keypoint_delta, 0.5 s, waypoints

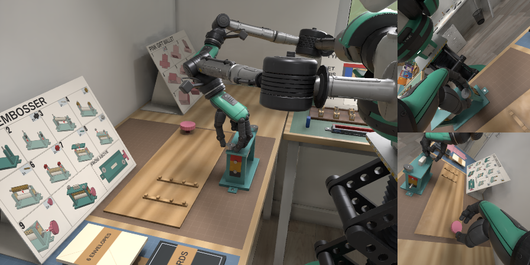R 28 382 1203, 0 100 -1, -58 -1 -81, 28, tips 15 25 124, 23 69 126, 6 68 126, -10 40 66, -21 39 60. L 88 431 860, 0 100 1, -89 0 45, 26, tips 14 -26 125, 24 -67 126, 7 -68 126, -10 -41 65, -21 -39 59. Base. Camera 1295, 0 42 91, 100 -1 0

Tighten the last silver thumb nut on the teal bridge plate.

R500500500497500496502500503t499499500i500500500m500500500r500500499l500500500 L502500500497501450498501548t500502500i500498500m500499500r500500500l500500501 B500500500
